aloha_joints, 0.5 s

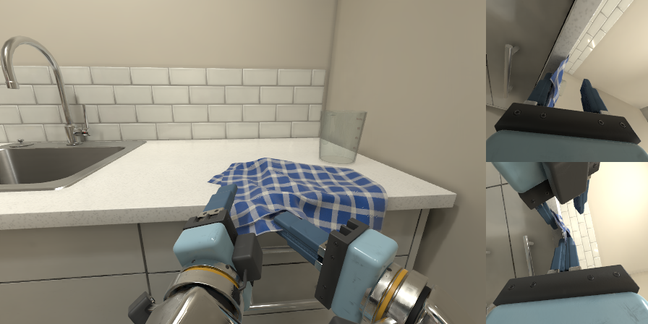R joints -25 58 88 96 -29 8 71, 64 349 916, -53 84 9, 4 -8 100, 2. L joints -7 -75 33 128 -84 95 -20, -8 376 926, 24 97 8, -34 1 94, 56. Torso joints 139. Camera -21 94 1089, 9 95 -29, 100 -9 0
[-0.115, -1.307, 0.574, 2.235, -1.468, 1.659, -0.353, 0.60, -0.440, 1.007, 1.533, 1.668, -0.504, 0.143, 1.233, 0.02, 0.139]

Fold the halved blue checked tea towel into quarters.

[-0.108, -1.298, 0.589, 2.200, -1.442, 1.684, -0.554, 0.44, -0.440, 1.006, 1.533, 1.667, -0.503, 0.145, 1.234, 0.00, 0.139]
